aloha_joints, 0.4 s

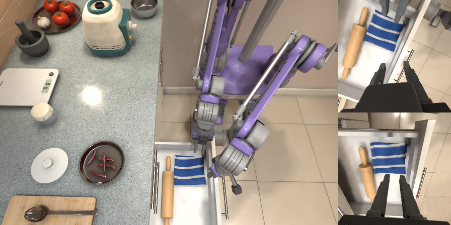R joints 10 -5 124 3 64 -7, 339 -246 187, 23 -4 -97, 7 100 -2, 21. L joints -36 35 95 -2 83 -116, 446 -192 227, -11 -5 -99, -48 88 1, 39. Torso joints 96. Camera 680 -350 1090, -51 -3 -86, -3 100 -2
[-0.621, 0.615, 1.665, -0.027, 1.448, -2.025, 0.49, 0.182, -0.090, 2.161, 0.050, 1.115, -0.117, 0.27, 0.096]

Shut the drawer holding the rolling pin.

[-0.491, 0.435, 1.650, 0.005, 1.425, -1.910, 0.64, 0.005, -0.014, 2.161, -0.137, 1.114, 0.420, 0.27, 0.096]
